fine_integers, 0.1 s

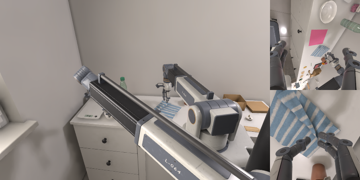R 218 -685 860, 1 2 -100, 28 -96 -2, 16, tips 0 -19 146, 12 15 147, -12 13 147. L 521 -327 1039, -21 -52 -83, 23 -85 47, 126, tips 0 75 145, 12 -74 147, -12 -74 147. Camera 242 363 1478, 18 -87 -46, -98 -18 -5
21753,-68519,86017,-30906,-4349,-174,1564,0,-1856,14571,1151,1539,14675,-1152,1298,14695,52090,-32678,103878,25828,2278,-3542,12610,0,7512,14546,1151,-7406,14654,-1152,-7406,14655

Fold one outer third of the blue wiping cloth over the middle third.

21847,-69220,85549,-31140,-2046,-190,573,0,-1256,14571,1151,1039,14675,-1152,698,14695,52106,-32675,103871,25828,2278,-3542,12610,0,7516,14543,1152,-7409,14652,-1151,-7409,14653
